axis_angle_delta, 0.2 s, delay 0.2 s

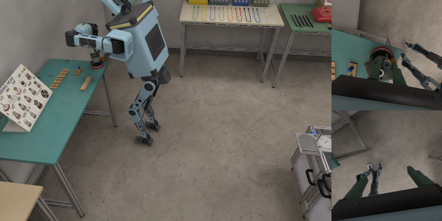R 330 -332 992, -1 1 -100, 0 -100 -1, 110. L 414 -7 948, 0 0 -100, -96 -28 0, 28. Base. Camera -827 1626 2107, 25 -67 -70, -94 -34 -2

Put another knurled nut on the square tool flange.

right position: 0.0 0.0 0.0
left position: 0.0 0.0 0.9; gripper: 3.2
